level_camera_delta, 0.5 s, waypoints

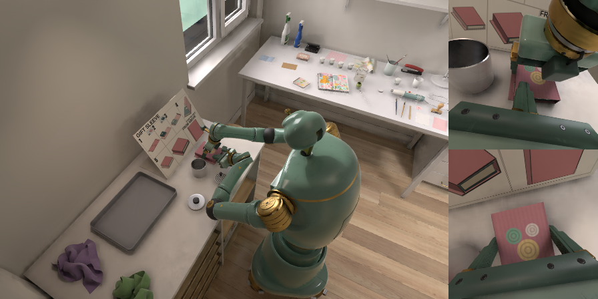R -97 1166 1004, -30 94 17, 47 -1 88, 100. L -55 1148 942, -72 49 49, 56 -1 83, 0. Base. Camera 1187, 0 76 66, 100 0 0

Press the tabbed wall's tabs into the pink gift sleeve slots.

R502478502500500501510 L500501500499500499500 B500500500
